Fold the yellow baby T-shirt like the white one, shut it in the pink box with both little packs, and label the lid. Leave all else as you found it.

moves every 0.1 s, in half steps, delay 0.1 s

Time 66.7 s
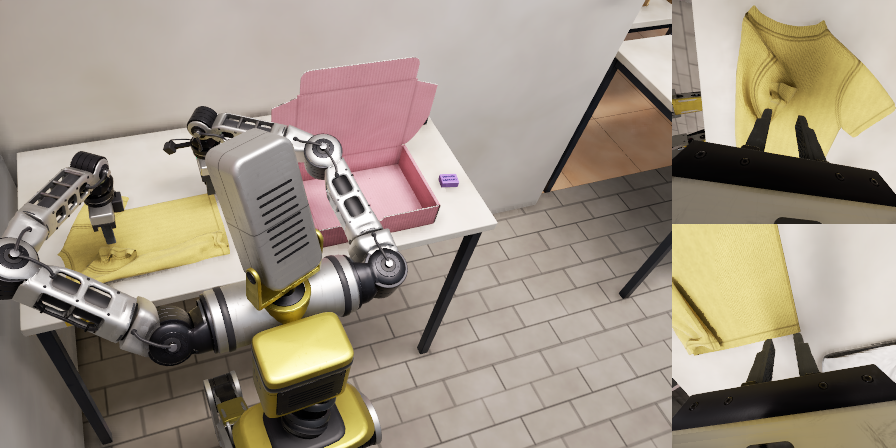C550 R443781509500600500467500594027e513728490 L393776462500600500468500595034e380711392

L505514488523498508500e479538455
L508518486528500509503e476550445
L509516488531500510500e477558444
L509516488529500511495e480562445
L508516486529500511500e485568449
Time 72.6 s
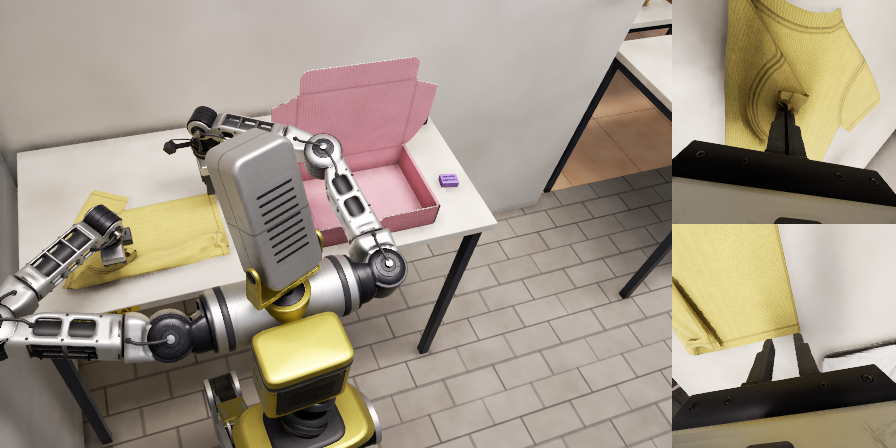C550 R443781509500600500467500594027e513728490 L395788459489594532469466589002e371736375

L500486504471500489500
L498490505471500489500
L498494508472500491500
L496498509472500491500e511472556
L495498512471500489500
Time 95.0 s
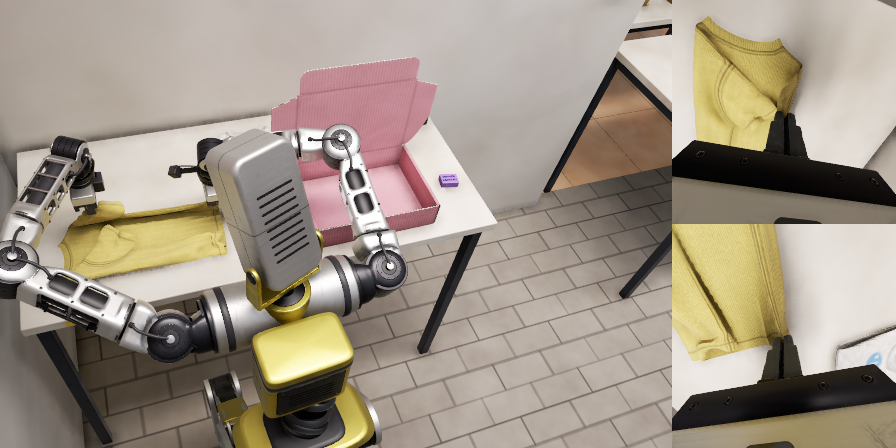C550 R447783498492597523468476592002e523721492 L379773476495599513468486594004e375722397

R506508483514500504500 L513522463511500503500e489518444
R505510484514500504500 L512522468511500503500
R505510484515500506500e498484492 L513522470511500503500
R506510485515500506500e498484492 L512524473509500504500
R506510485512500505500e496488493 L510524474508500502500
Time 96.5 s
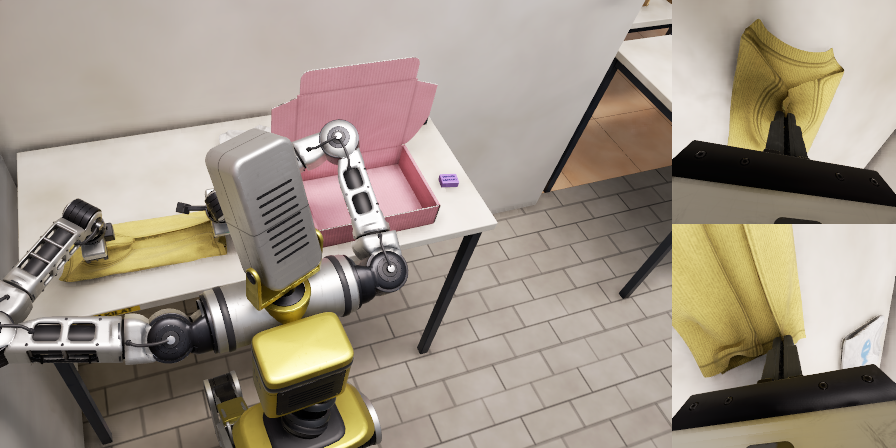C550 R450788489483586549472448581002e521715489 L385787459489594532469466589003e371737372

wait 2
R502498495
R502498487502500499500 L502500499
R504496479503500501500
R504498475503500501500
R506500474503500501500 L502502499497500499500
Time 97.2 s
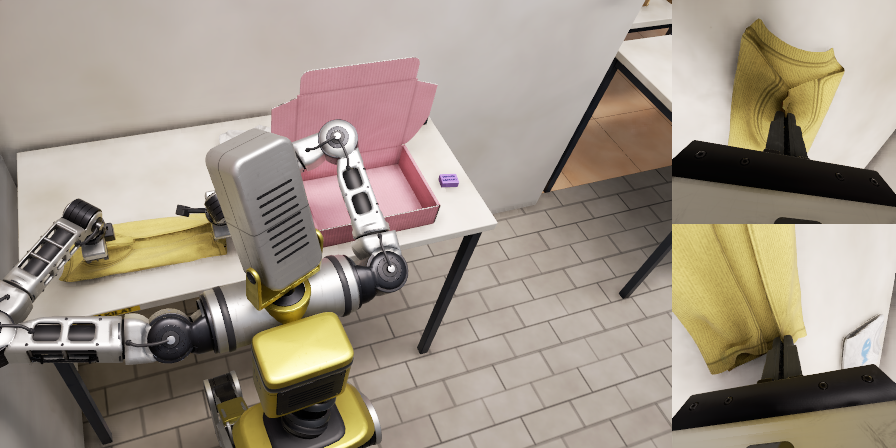C550 R450788486483585549472448581002e520714488 L386787459489594532469466589003e371737372

R507502475503500501500
R505502481503500501500
R504502486
hold
hold
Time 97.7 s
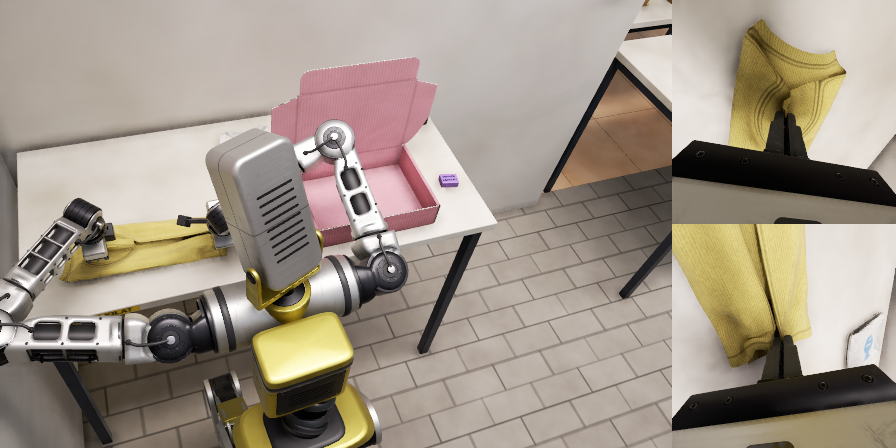C550 R452788481482584551472446579002e518713486 L386787459489595531469467589003e371737373

R500500500
hold
R500500500500500500515 L500500500500500500515
R501500497500500500512 L500500500497500499500
hold
R501500497 L501500497497500499500
hold
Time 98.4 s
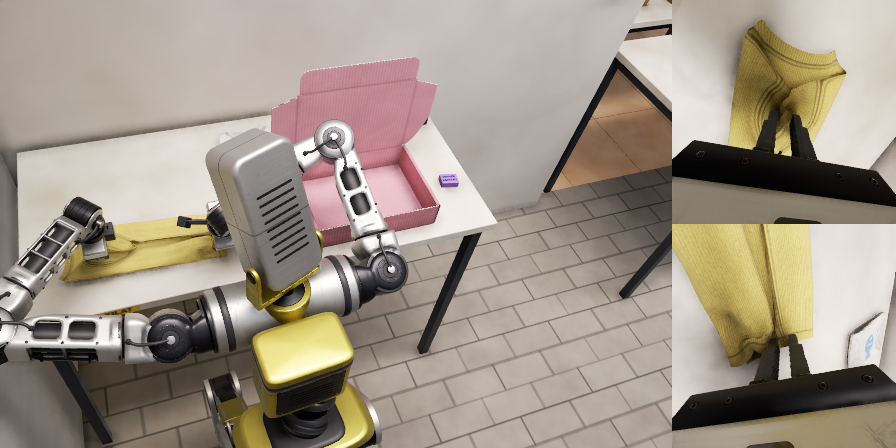C550 R452788480482584551472446580014e518713486 L386787459489595530469468590018e371737373

L500500500
hold
hold
hold
hold
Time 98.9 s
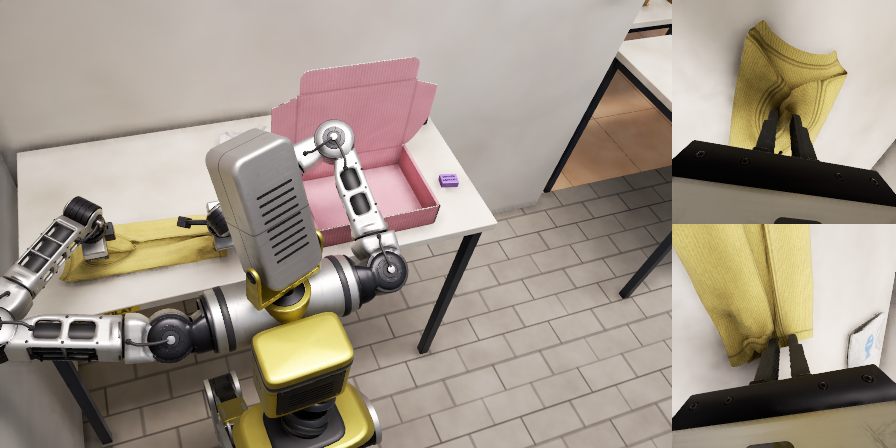C550 R452788480482584551472446579014e518713486 L386787459490595529469469590018e371736373

R504496491495500498504 L503498494495500498503
R509488483486500496508 L507494487488500495509
R511478482479496491500 L511486482482500492500
R510474485475492489511 L512480481476500490503
R510472490474492487500 L513474483474500491500
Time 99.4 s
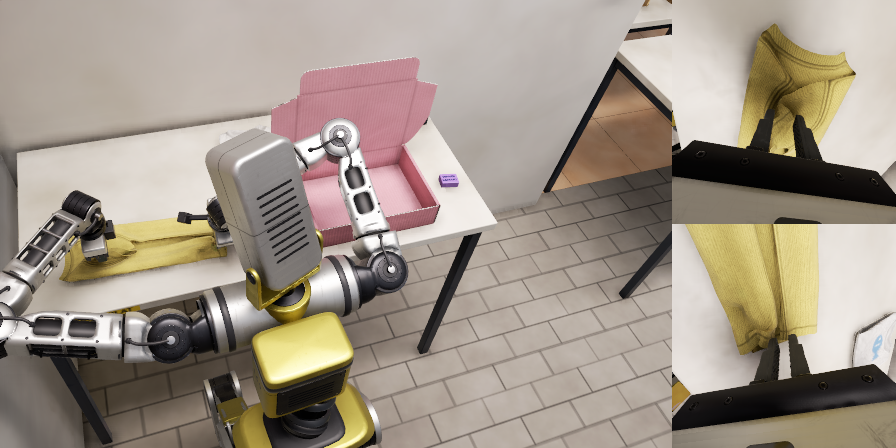C550 R454785477485590541469456584014e521713487 L388785456494598519468480593031e371735375

R512472493473490485514 L515470487475502493500
R517468497476486486500 L518470499484512495500
R524466505478482489503 L519472510492522498503
R528466509480480488500 L522472515495526498500
R532468512480480488503 L522472518495528498500
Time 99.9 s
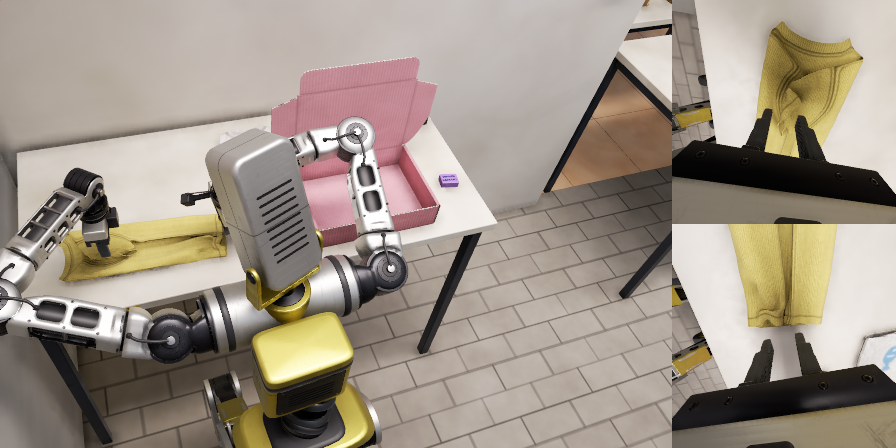C550 R458776476492598518454480586031e529714491 L392777455499600504478496597033e372728383

R532466512481478490500 L521472516495528498500
R532466512481478490500 L521470513496526500500
R526472510484484493500 L517476509498520501500e509478516
R517480506490490494500 L508486507499514498506
R510490501495494496500
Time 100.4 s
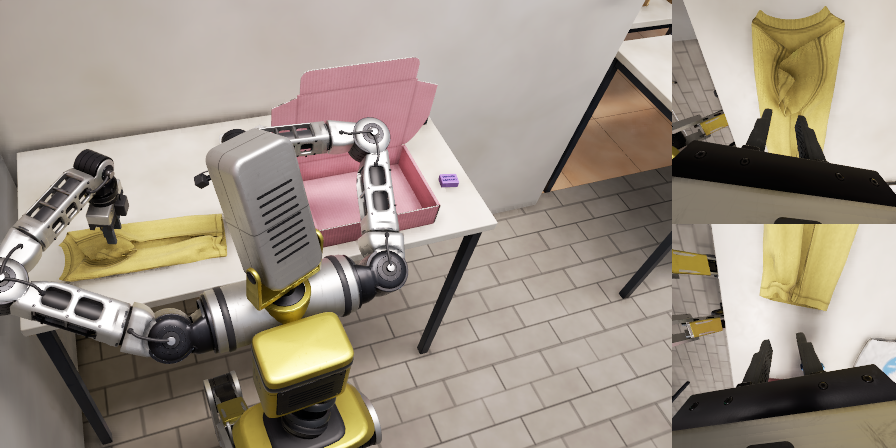C550 R466768479499600501438498579034e537717494 L397770458500600501500499600033e374723390

R503496501499498498505 L501500502500502500500
L500500500500500500497
hold
R500500500500500500497 L500500500
hold
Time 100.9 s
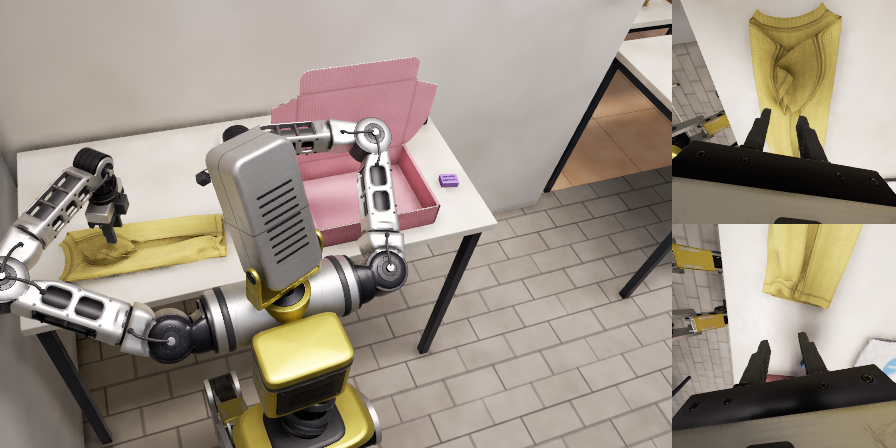C550 R467767479500600500437500578039e538717494 L397770459501600500502500600036e374722390

hold
hold
R514500504500492500500 L511502503501508502500
R530496508500482500500e531498503 L526502509501516502505
R549492514500474500504 L540502514498524501500
R560490517500468500500 L549504518500530500500
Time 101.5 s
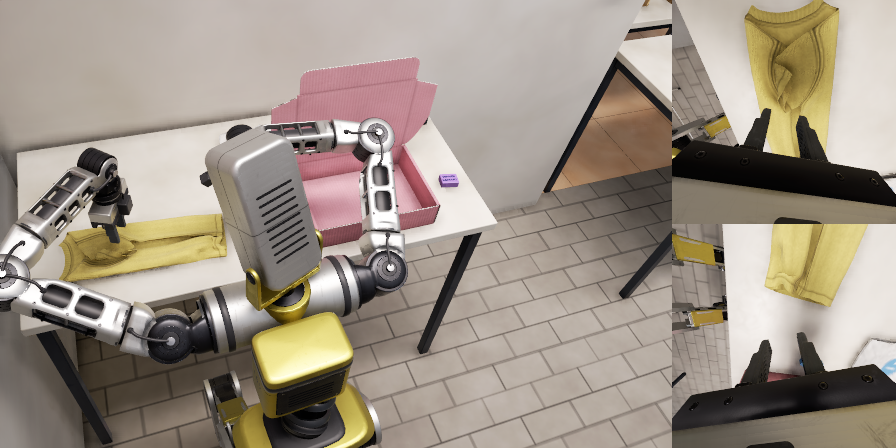C550 R470767480500600500432500573036e541717494 L400770460500600501507499600042e375721392

R565488518500464500500 L554504522500534500500
R567486517500464500500 L555502520500534500500
R566484515500464500500 L554500518499534498500
R564486516499464498500 L554500518499534498500e519482538
R563488517499464498500 L553500521500534500500
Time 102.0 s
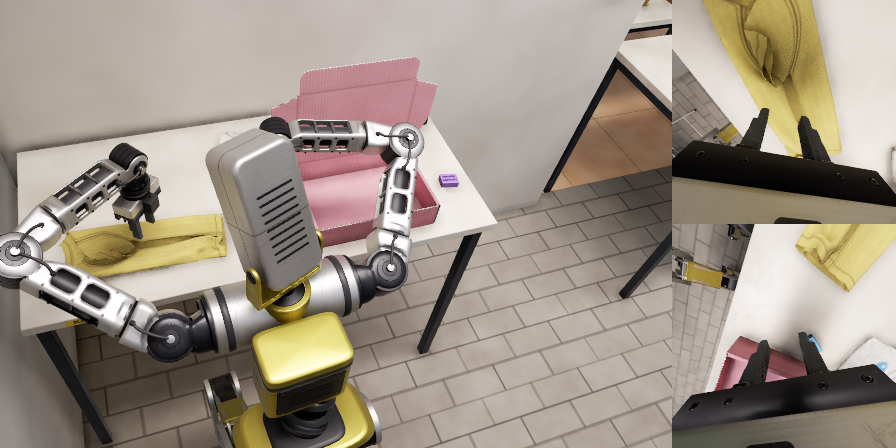C550 R487763484499600500412499548040e558720495 L414771464500600500537500593041e378718402

R560488517501464497504 L554504518500532500504
R548490516502464499500e545508491 L552510519502532499500
R537496513500464500500 L549518518502534499500
R533498514500464500500 L549524518500534500500
R532498512499464498500 L549528518500534500500
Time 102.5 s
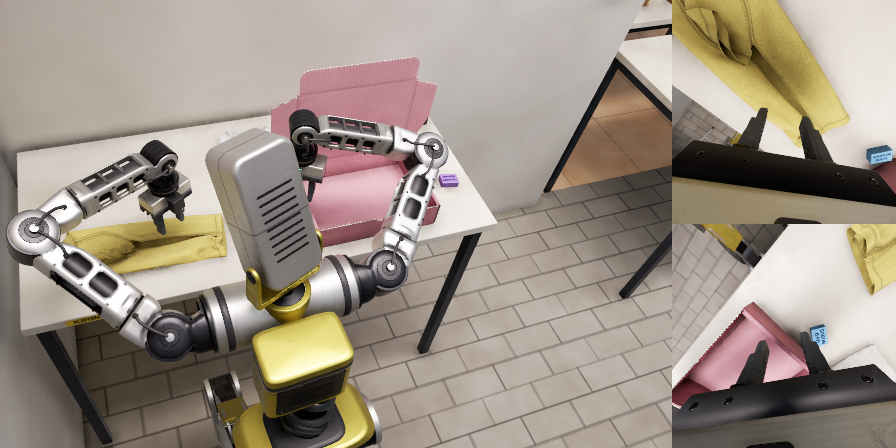C550 R501761488500600500401500516044e571724493 L428773470500600500564500577045e383715413

R531496510499464498500 L548528519500532500500
R531498510500464500504 L548528519500532500500
R529498511500464500500 L547528517499534498500
R529498511500466500500e525504488 L547528517502532499500
R523500508500472500500e523498487 L536522514502526499500
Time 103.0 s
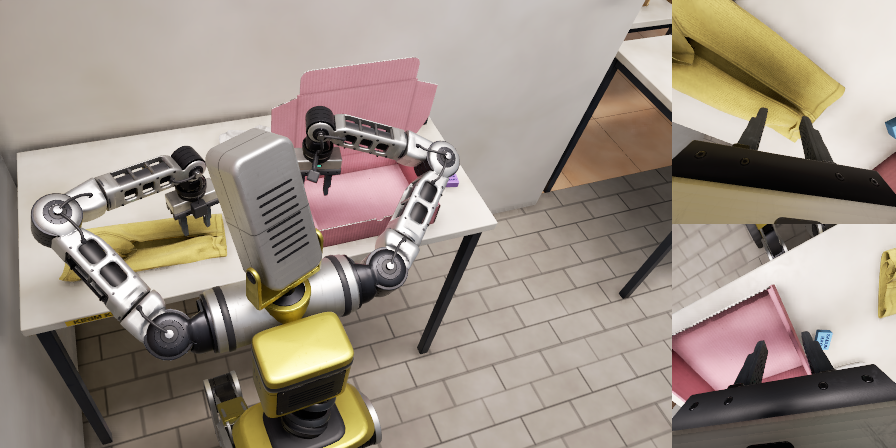C550 R510760491500600500402500482048e578728491 L441780474500600499585500553045e389718425

R516500505500482500500 L526516509500518500500
R506500503500490500500 L514508504
R503500501500496500503 L505504502500502500500
hold
R500500500502502499494
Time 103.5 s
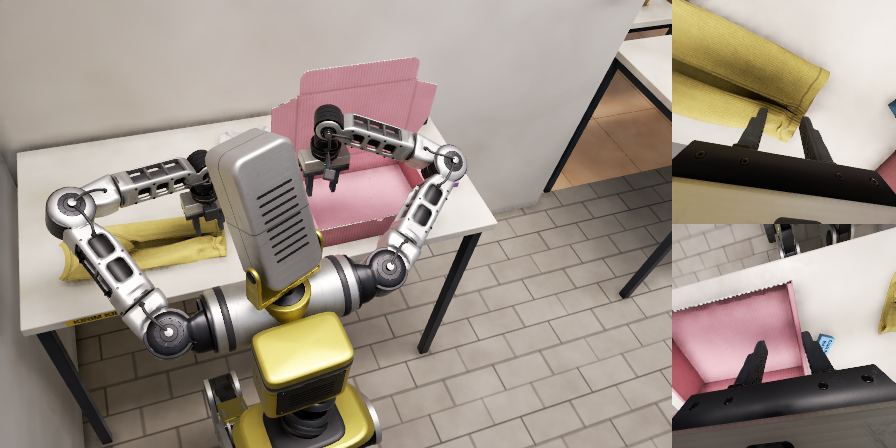C550 R514760493500600500406500467051e582728489 L447784476500600500591500541045e393720430

hold
R500500500500500500500
hold
hold
L499506503
L499514503e506496503
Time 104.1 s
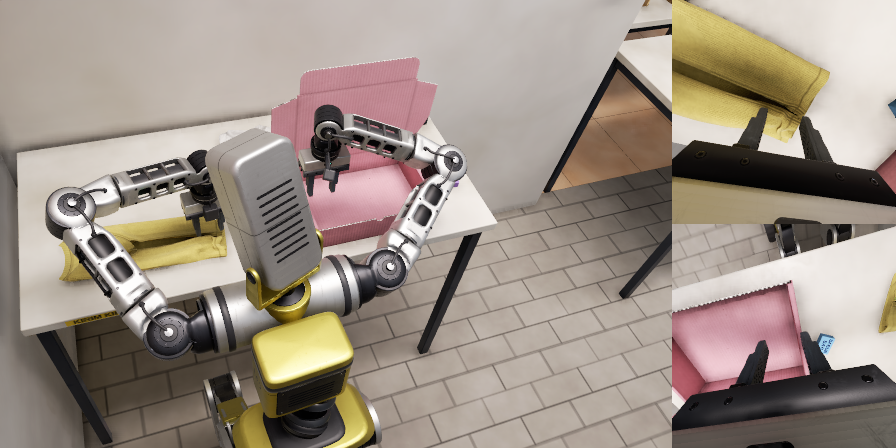C550 R514760493500600500406500467045e582728489 L447784476500600500591500541045e393720430

L502522503499500503500e510500510
L505526504
L505530504499500503500
L504530502499500503500
L504524502499500503500
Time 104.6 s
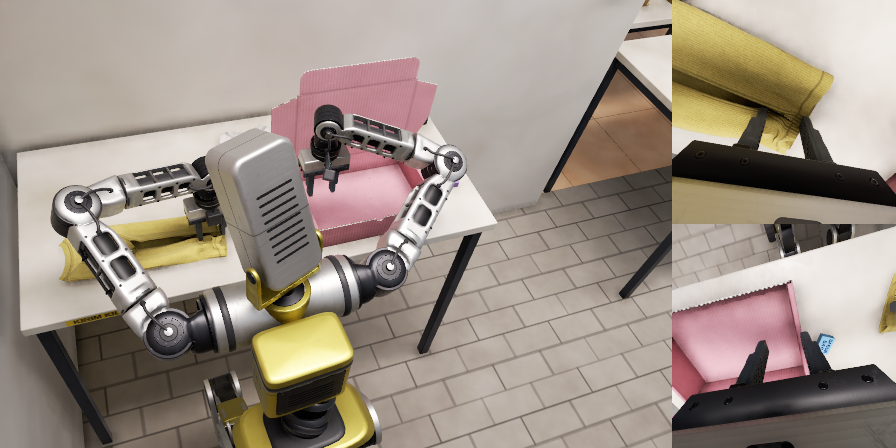C550 R514760493500600500406500467045e582728489 L448791478498600499591502541045e394721433

L501516502
L500512500
hold
hold
hold
L500512500498500501495
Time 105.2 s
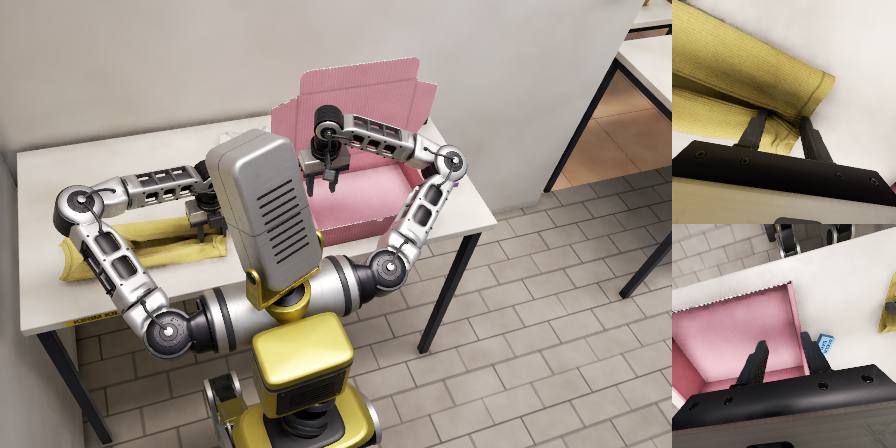C550 R514760493500600500406500467045e582728489 L448792478497600500591503541045e395722434

hold
hold
hold
L497510499498500501495
hold
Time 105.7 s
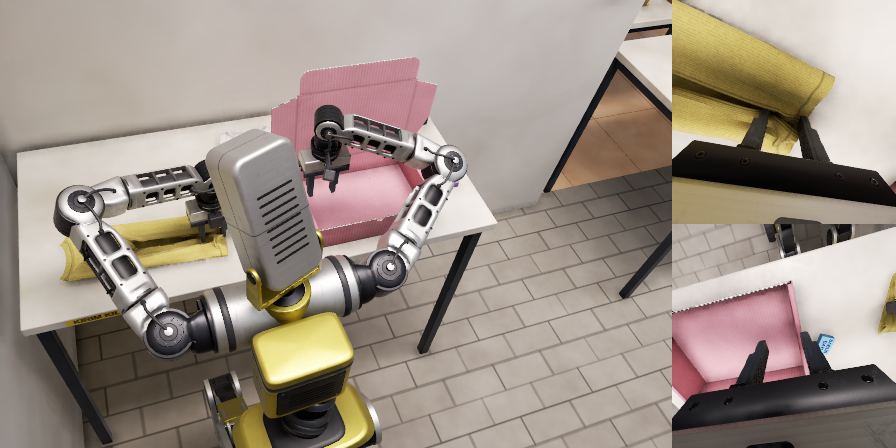C550 R514760493500600500406500467045e582728489 L449793478498600500591502541035e395722434

hold
hold
R498500501 L497510499497500502495
hold
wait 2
L496512498499500503495
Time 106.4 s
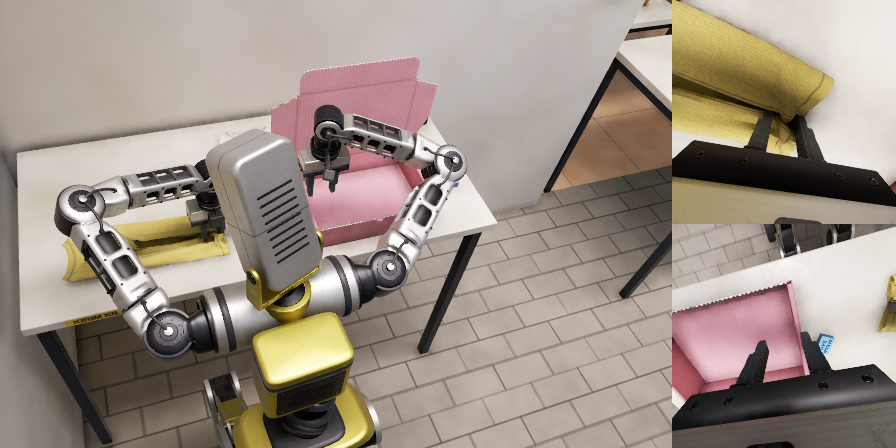C550 R514760493500600500406500467045e582728489 L449792478497600499591503541031e395722434

hold
L496510498498500501500
hold
L496512498498500501494
hold
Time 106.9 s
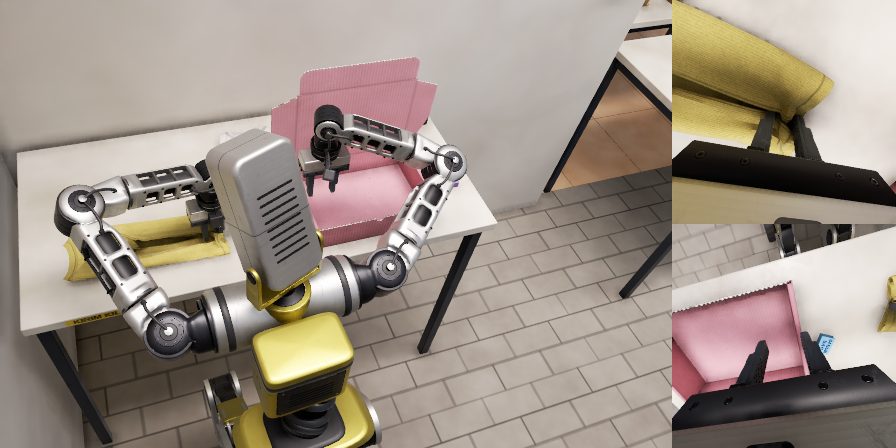C550 R514760493500600500406500467045e582728489 L449793478497600500591503541026e395722434

hold
hold
L496510498498500501495
hold
hold
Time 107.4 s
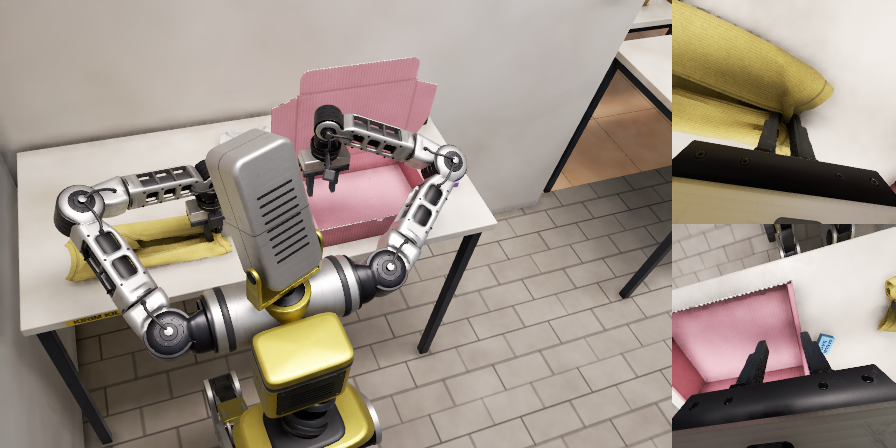C550 R514760493500600500406500467045e582728489 L449793478497600500591503540016e395722434

hold
L499510498498500501494
hold
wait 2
L499510498498500501494
L499510498498500501494
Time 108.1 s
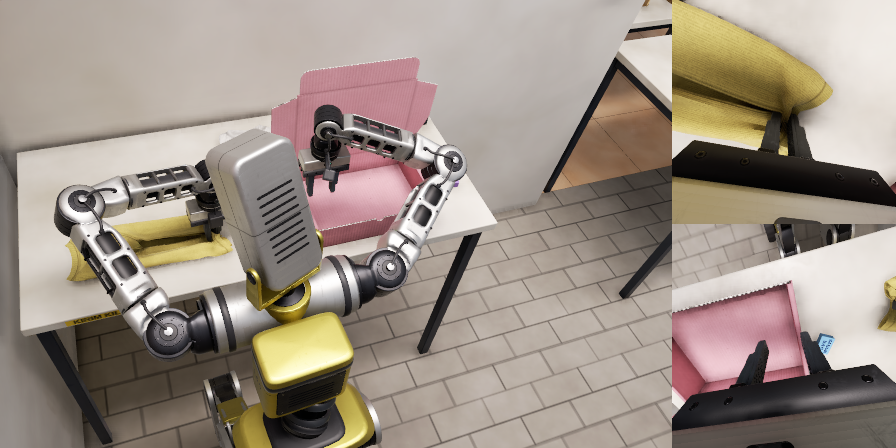C550 R514760493500600500406500467045e582728489 L449793478497600500591503540011e395722434

hold
hold
hold
L499512498500500500490
hold
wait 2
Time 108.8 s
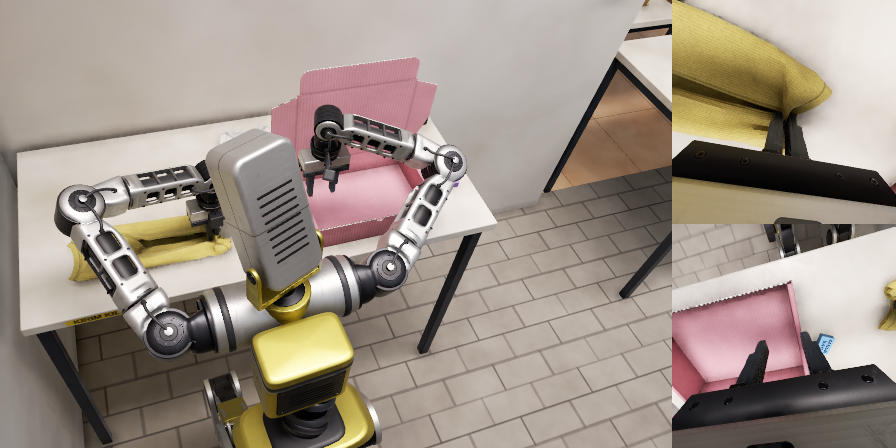C550 R514760493500600500406500467045e582728489 L449793478497600500591503540005e395722434

hold
L502508499497502502500
L505504502496502505500
L513498507495502507500
L518494508496500509500
L523492508497500511500
L525490507497500511500
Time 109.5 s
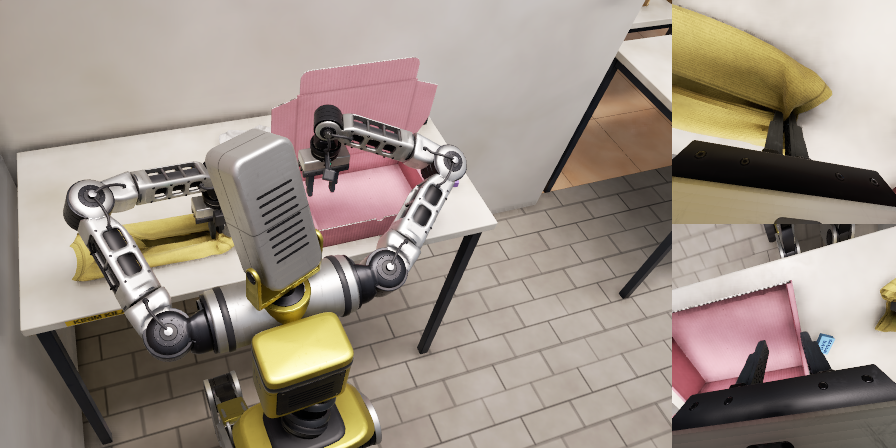C550 R514760493500600500406500467045e582728489 L451792479492600497592509539005e400721438

L528492509495500512500
L531492510495500512500
L531492510495500512500
L526490510497500511500
L516488507498500508500
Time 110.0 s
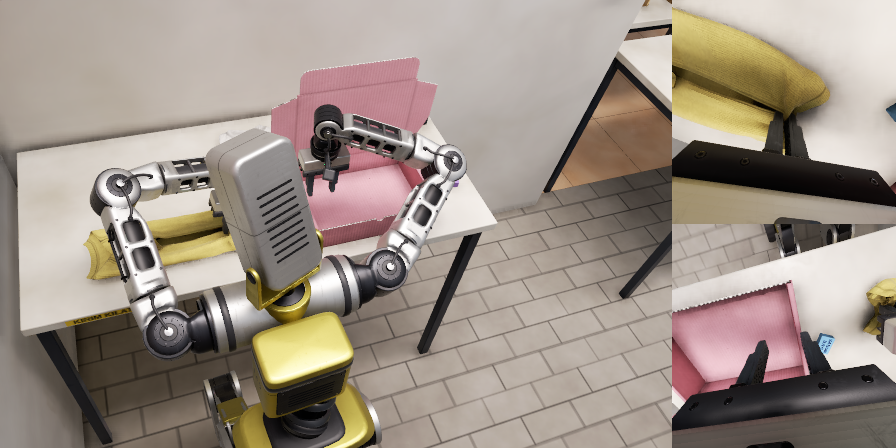C550 R514760493500600500406500467045e582728489 L459789481481598493590520538005e412719445

L505482504
L493476499e500482491
L486470499
L482464496
L477460497
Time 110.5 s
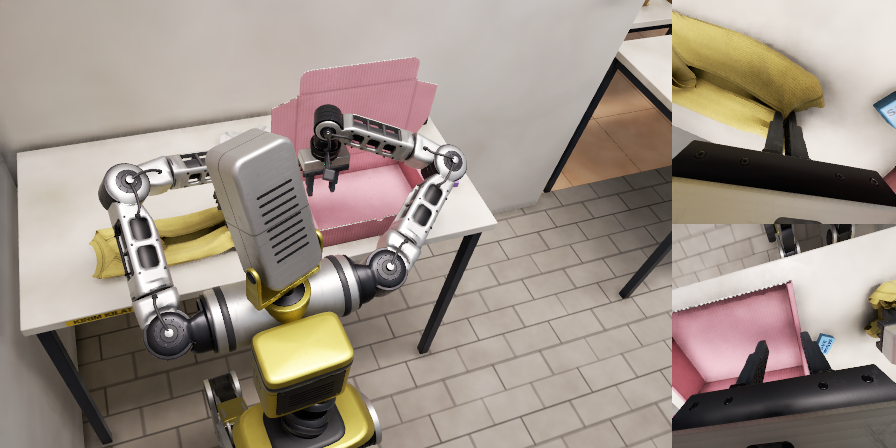C550 R514760493500600500406500467045e582728489 L459784482478597492589524538005e415716445

L470460492501500497500
L462460489502500495500
L455460489503500489500
L452462488506500485500
L456470488505500488500
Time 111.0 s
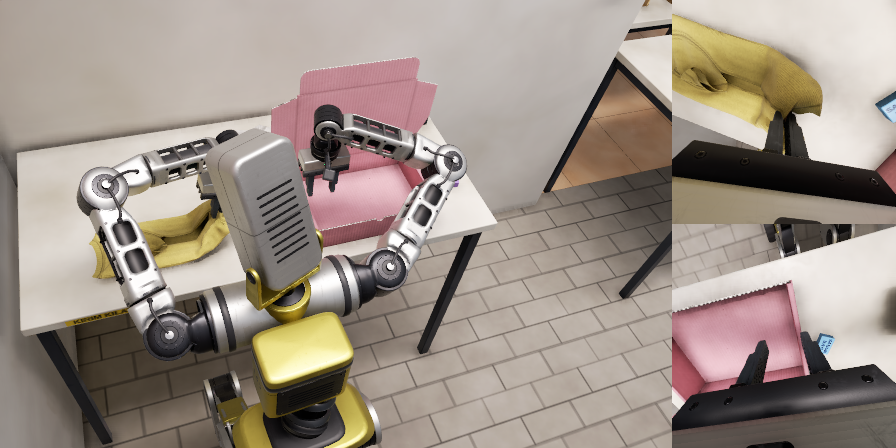C550 R514760493500600500406500467045e582728489 L450773480482598494590519539005e405712437

L467478491504500491500
L485490497502500495500
hold
L500500500
hold
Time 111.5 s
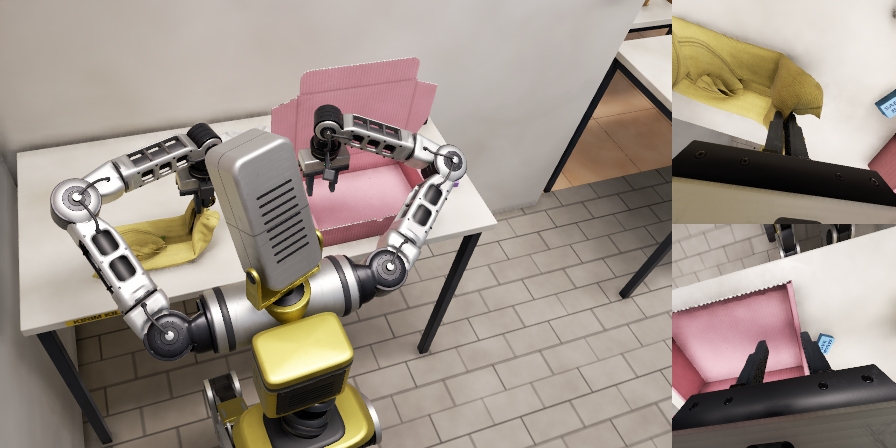C550 R514760493500600500406500467045e582728489 L443768479490599497592510539005e397712430

hold
hold
hold
L486494496502502495500
L471486489503504489500
L456482483505502484500e454508450
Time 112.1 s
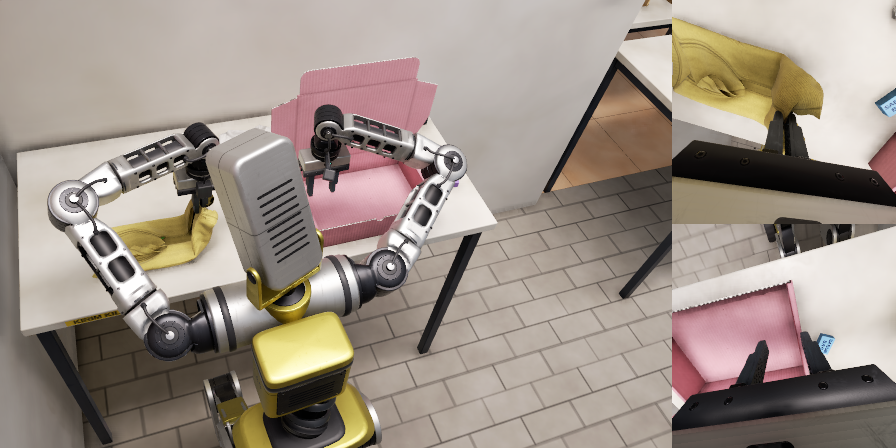C550 R514760493500600500406500467045e582728489 L441767478492600498592508538005e396713429

L449484483505500481500e450512441
L446488482507500480500
L446494482509500479500
L446502482509500479500
L445510480506500478500
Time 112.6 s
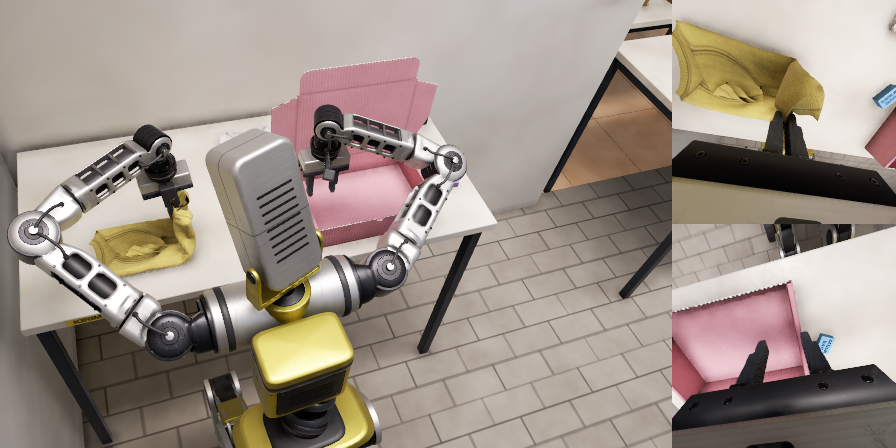C550 R514760493500600500406500467045e582728489 L428764473511599504592489537005e382718414

L448520481506500478500
L449526483507500480500
L454528484507500480500
L458528487507500480500
L462528489507500480500
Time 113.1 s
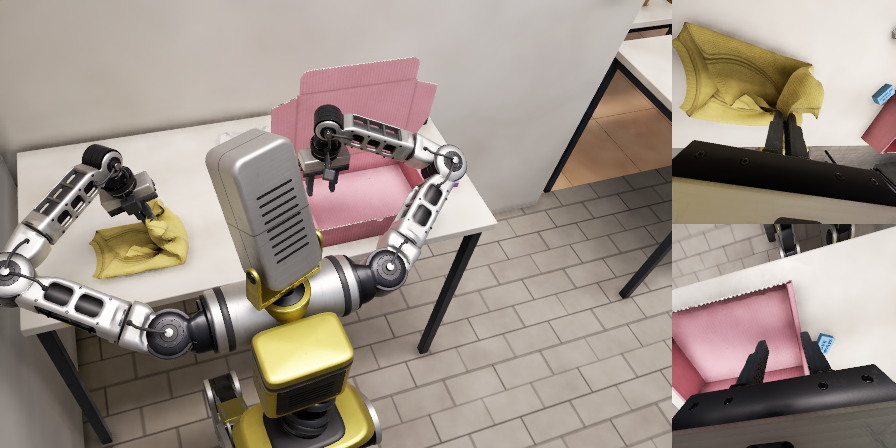C550 R514760493500600500406500467045e582728489 L414770469530595510588469536005e373730398

L464530488507498480500
L466530489506498483500
L471528489506500485500
L476524490506500485500
L479520491505500488500
